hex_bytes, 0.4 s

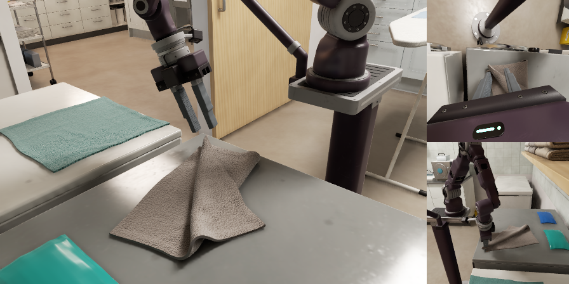R -32 331 707, 34 92 -17, 84 -38 -39, 32. Camera 394, -2 47 88, 100 3 0

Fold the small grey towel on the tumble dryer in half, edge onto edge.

567AD4842A518426A9A6C
